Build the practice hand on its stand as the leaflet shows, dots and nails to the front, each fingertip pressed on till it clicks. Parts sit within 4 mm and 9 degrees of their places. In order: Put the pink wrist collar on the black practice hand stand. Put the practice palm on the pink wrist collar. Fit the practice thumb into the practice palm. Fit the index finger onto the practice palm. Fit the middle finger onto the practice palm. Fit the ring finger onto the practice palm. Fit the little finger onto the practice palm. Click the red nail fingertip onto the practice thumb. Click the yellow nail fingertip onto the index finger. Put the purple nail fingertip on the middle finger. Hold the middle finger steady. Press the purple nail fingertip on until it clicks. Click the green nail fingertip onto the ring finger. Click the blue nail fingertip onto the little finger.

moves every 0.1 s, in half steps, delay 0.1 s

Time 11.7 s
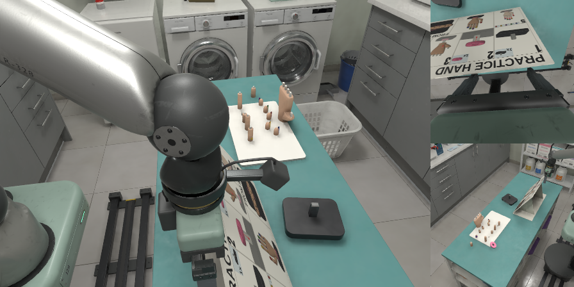C539 R492593304500600500513500401110e411501324

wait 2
R500502500e504494501
Re506486499
Re508480497
Re512476500
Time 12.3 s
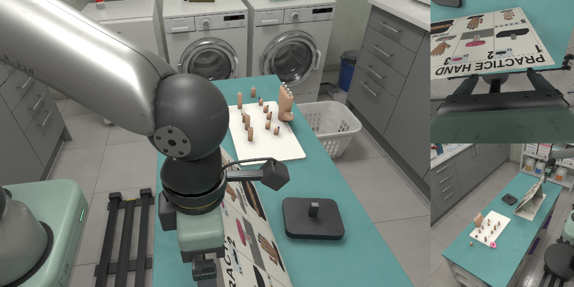C539 R492594304500600500513500401110e411499324

Re514472500
Re516468498
R500502500e519466497
Re519466497
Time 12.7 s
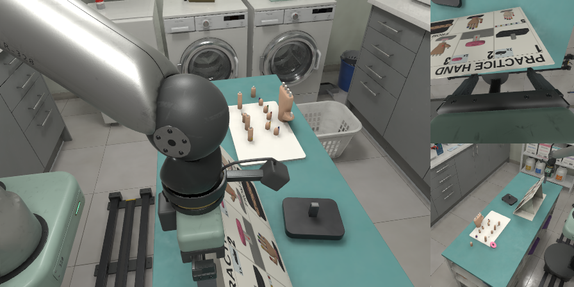C539 R492594304500600500513500401110e414493324

Re519466497
Re520468499
R500500500e518470499
Re517474496
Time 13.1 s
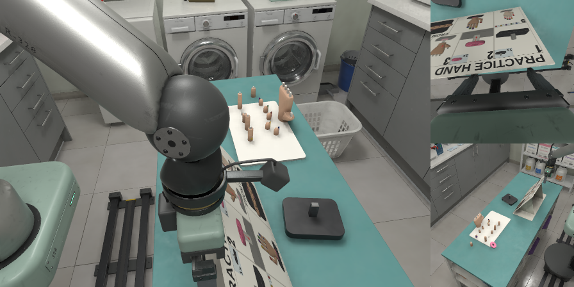C539 R492594304500600500513500401110e419486323

Re514476498
R500498500e512480500
Re508486499
hold
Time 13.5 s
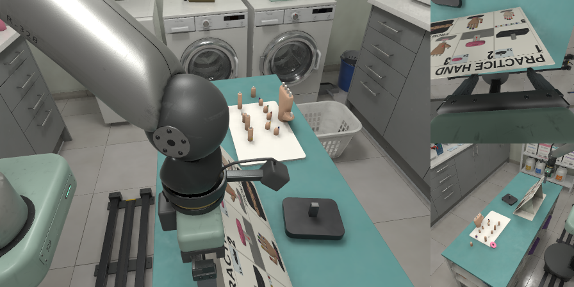C539 R492594304500600500513500401110e422480323

hold
hold
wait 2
R500482500500500500460
R501464504500500500460
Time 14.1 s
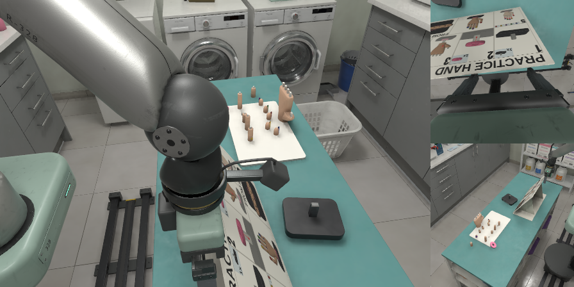C539 R492594304500600500513500401110e423480322

R501446518500502500460
R503432535500504498486
R508434558501504496500
R509446578501506496500
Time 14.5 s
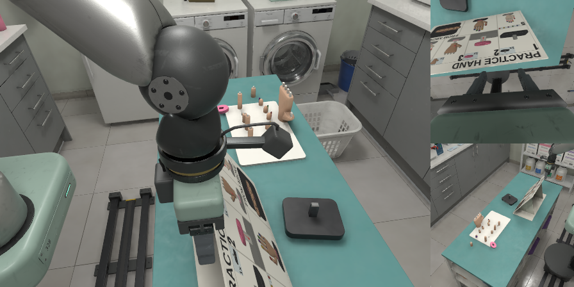C539 R492582308501600500512500401070e416477324

R511462594500506498500
R510474602501508496500
R509486604503508494500
R509494604503508496500
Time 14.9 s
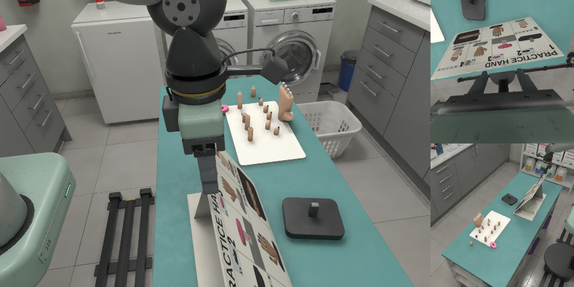C539 R494573328504600500507500400066e410476328

R511500605503508496500
R513504607503508494500
R511508605501508494500
R511510605501508494500
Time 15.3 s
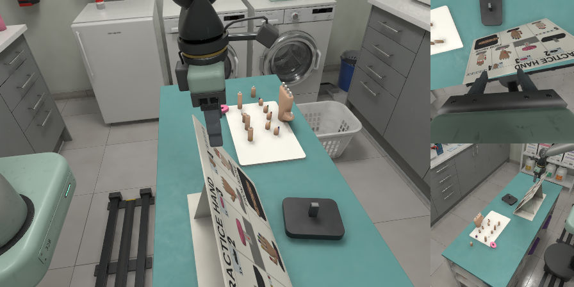C539 R497573352508600501500501400066e412476333

R513514607503508496500
R511516605503508496500
R511522605503508494500
R511526605503506494500
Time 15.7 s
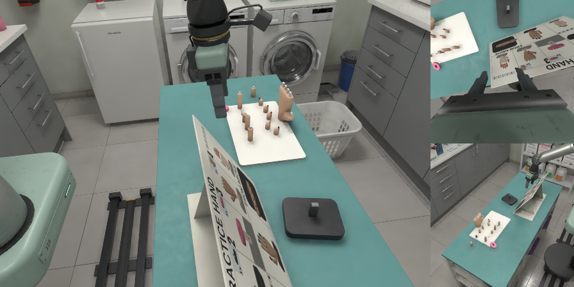C539 R500575375511599501494502400066e419479340

R512532601503506494500
R511538596503508494500
R511546594503508494500
R511554592503506496500
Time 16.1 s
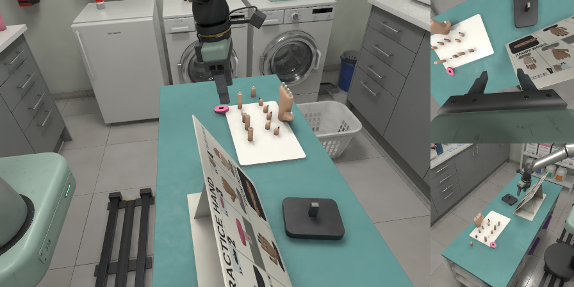C539 R502583398515599502488504401066e427484350

R510562586503506496500
R509568580503506496500
R508576570503504496500
R507584562503504496500
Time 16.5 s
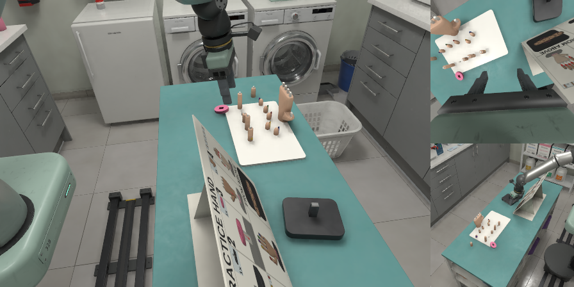C539 R504596418518598503483506402066e435494364

R507590551503504496500
R506596543501504496500
R503598533
R501600524502502498500
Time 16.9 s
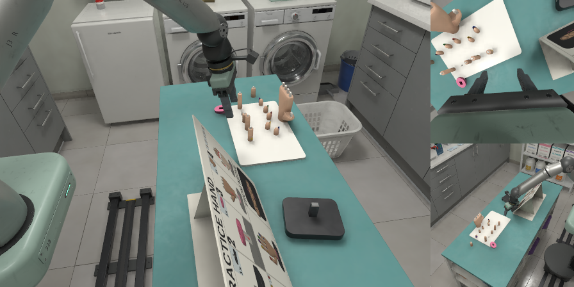C539 R506616430520598503480507402066e441506377

R500600516
R501594510
R501568506
R500540502
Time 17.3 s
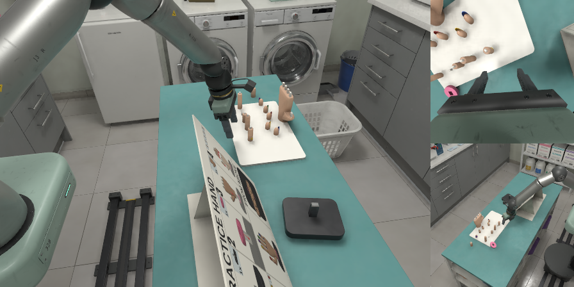C539 R506638434520598503479507402066e446520385

R500518500
hold
hold
hold
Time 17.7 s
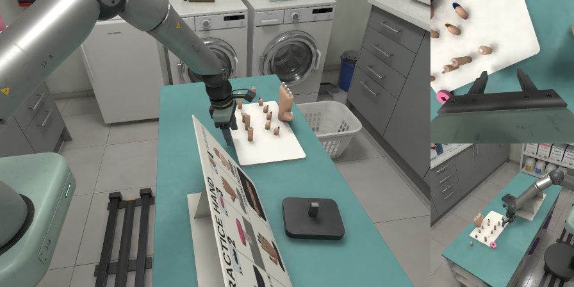C539 R506644434521598503479508402066e448523387

B500503500
B500513500
B500527500
B500540500
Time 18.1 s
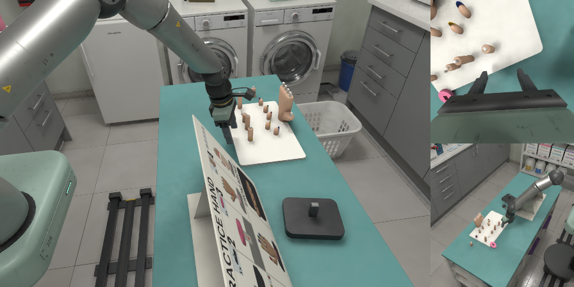C539 R505644438521598504479508402066e447523389

B500549500
B499555500
B499559499
B500559499
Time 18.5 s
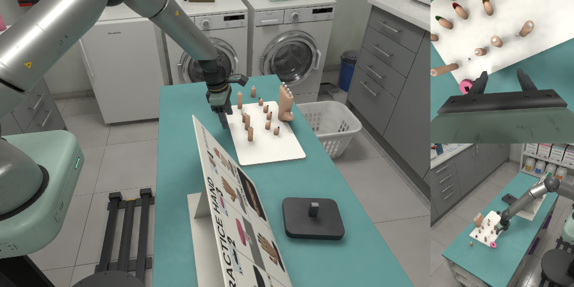C539 R502644460521598504479508402066e444523410

B500556500
B500549500
B500539500
B499526500
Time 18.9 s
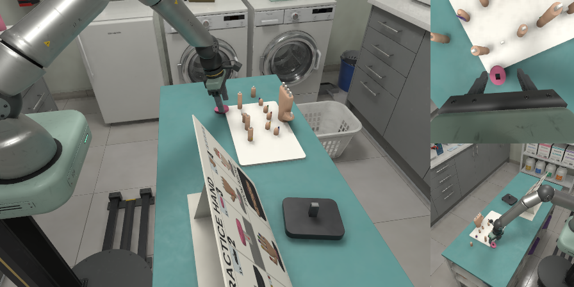C539 R499644484521598503479508402066e441523435

B499513500
hold
hold
hold
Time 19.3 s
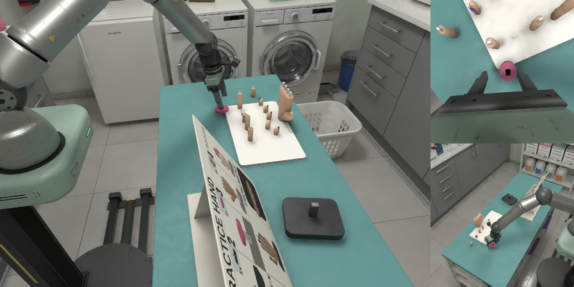C539 R498644489521598503479508403066e440523442

hold
hold
hold
R495506495
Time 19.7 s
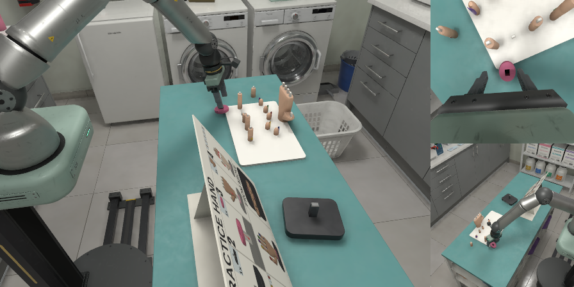C539 R498644489521598503479508403066e440523442

R489512490
R490520488500500502500
R493528491
R499528496
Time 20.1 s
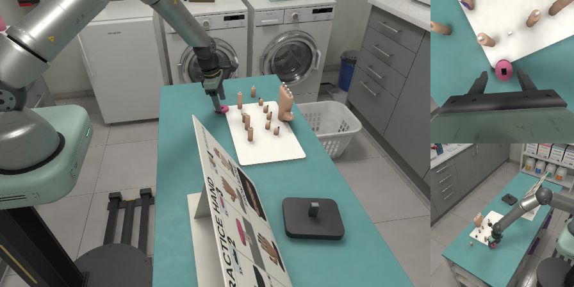C539 R496647487520598503479508402066e440524442

R500520500
R502512500
R502506500
hold
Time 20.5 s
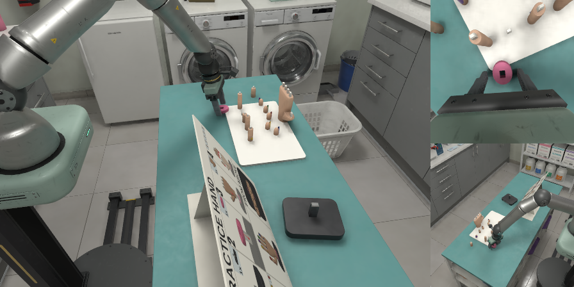C539 R497651487520598503479508402066e441527443

hold
R500502500502500500460
R500502500502500500460
R500500500500500500460
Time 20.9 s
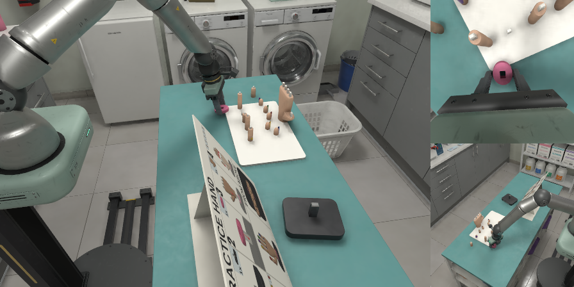C539 R497652487520598504479508403043e441527443

R498500500500500500490
R500498500500500500490
R500490500500500500490
R500480498
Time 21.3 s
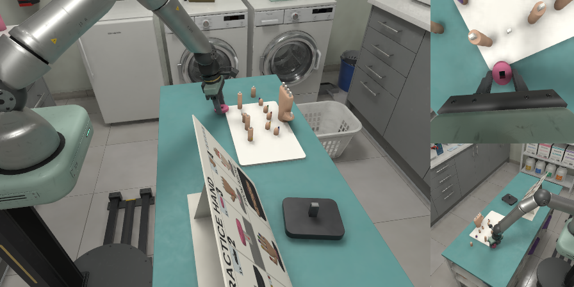C539 R497651487520598504479508403042e441527443

R503462492
R509448481500498502500
R518444458
R529446437497498504500
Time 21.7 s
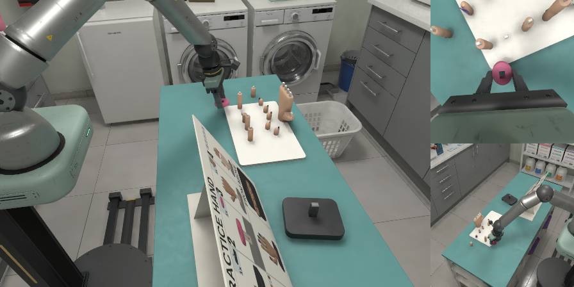C539 R498642483519598504480508402042e441521439

R533454422497498504500
R537464412499498504500
R539474407499496504500
R542482405497496506500
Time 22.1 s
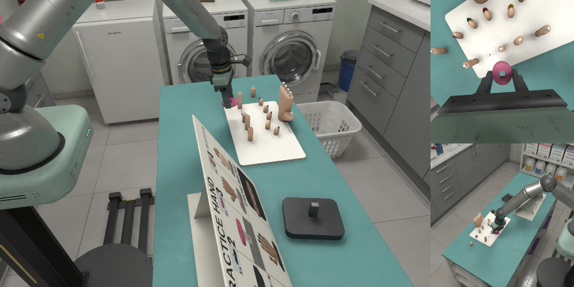C539 R506633466517599504482507402042e444512426

R541488407
R541490407499498504500
R541492407499496504500
R541494407499496504500
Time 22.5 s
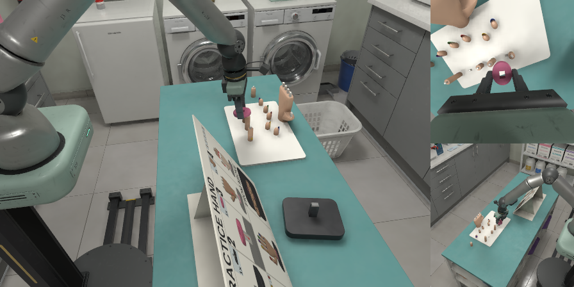C539 R515630444513599503484505401042e449510412

R539498407497498506500
R540500403497498504500
R542502403499498504500e525514435
R544500405499496504500
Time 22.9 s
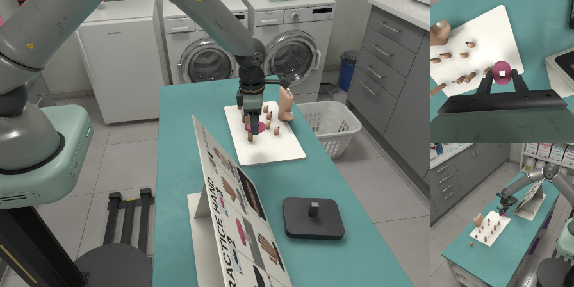C539 R524629423510599502486503401042e455511399

R542502405499496504500
R539502407499498504500
R542502405497498504500
R543502407497496504500
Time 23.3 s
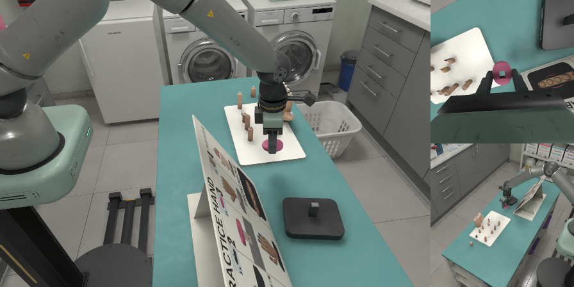C539 R533630402506600502488503401042e460515386

R541504407499496504500
R542504405499498504500
R542504405497498504500
R541506407497496504500
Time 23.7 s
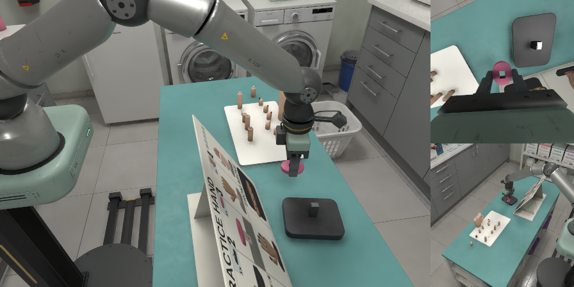C539 R543630381503600501491501400042e464523375

R539508413
R533510422500498502500
R522512447500498502500
R512516471
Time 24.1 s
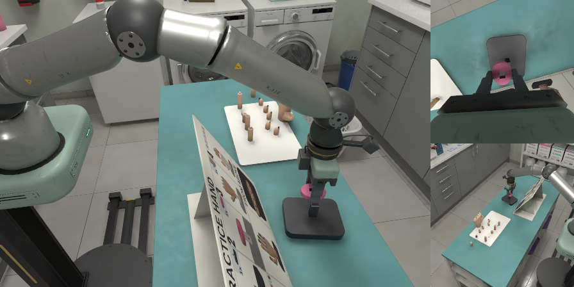C539 R551632362500600501493501400042e468535366

R503514490
R500510498
hold
hold
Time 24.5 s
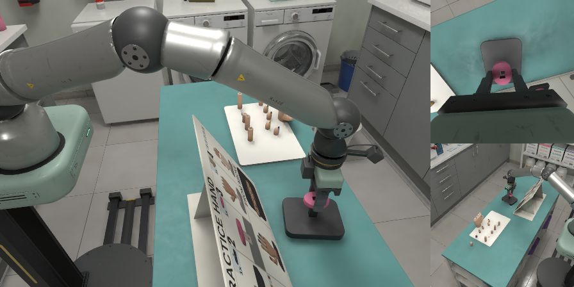C539 R552635360500600500493500400042e470539365

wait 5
R498504500500500502500
R498506498
R500506498498500502500
R500506498
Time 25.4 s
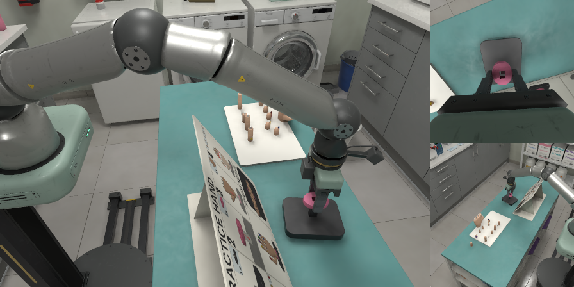C539 R551636360499600500493500400042e470540365

R500508500
R500508500
R500506500
R500508500
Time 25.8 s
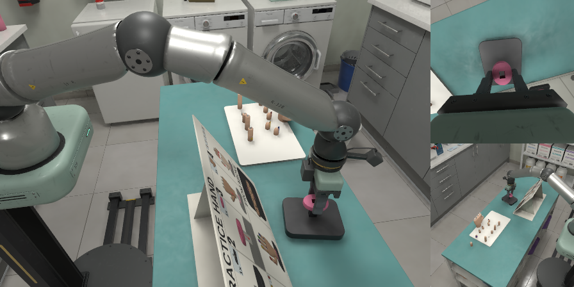C539 R551637360499600499493499400042e470541365

R500510500
R500510500
hold
hold
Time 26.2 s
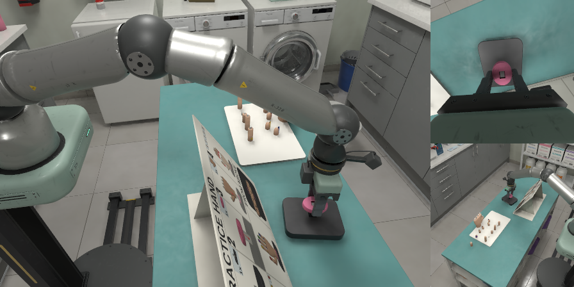C539 R551639360499600499493499400042e471542365

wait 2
R500506500
R500514500
R500524500
R498532500
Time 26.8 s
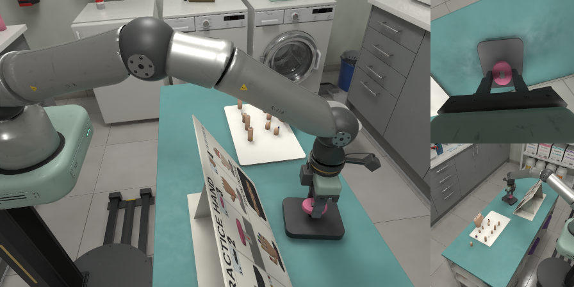C539 R551641360499600499493499400042e471543365

R498530500
R498522500
R498514500
R498508500500500500517
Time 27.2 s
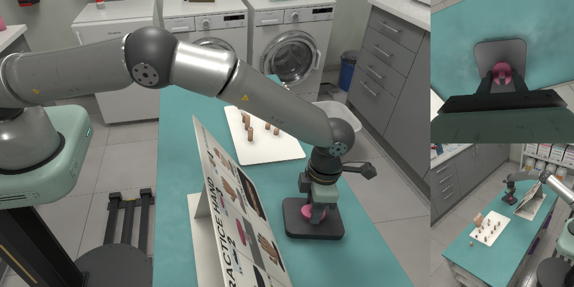C539 R551647360499600499493499400042e472547365

hold
R500504500
hold
R500498500
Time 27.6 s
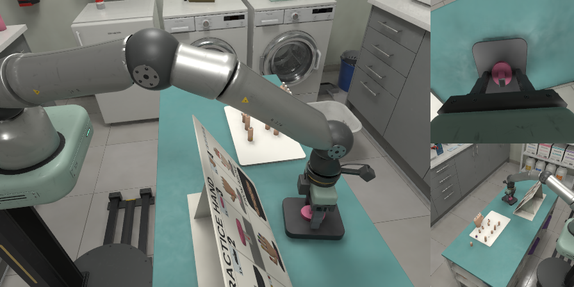C539 R551648360499600499493499400059e472547365

R500486500
R502470502500502500500
R501448510500506500500
R501430522500510500500
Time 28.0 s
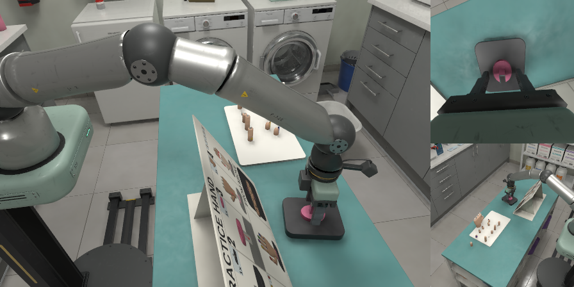C539 R551643360499600499492499400059e471545365

R503424547500520500500
R504432569502532500500
R506444586500540500500e494470544
R507458594500546498494
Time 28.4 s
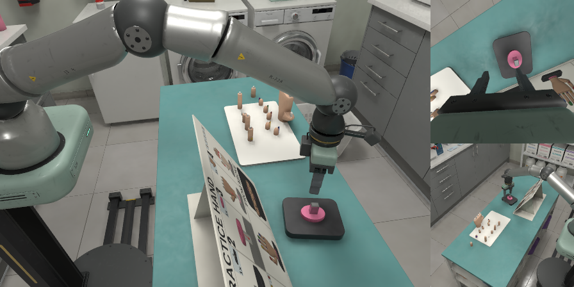C539 R552627372500600500473500404059e469535371

R508472602500548498500
R507480604500550500500
R509486604502550498500
R509490604502550498500
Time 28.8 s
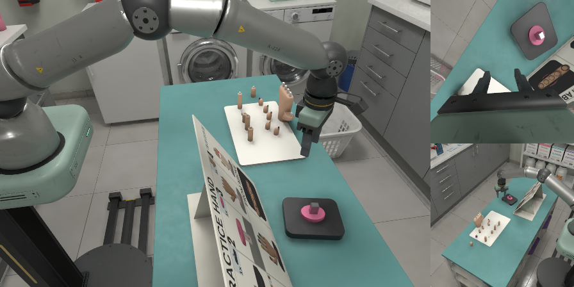C539 R554621395501600500439500421053e469532384

R507490604502550498500
R507492606500550498500
R505492604500550498500
R507492604502550498500
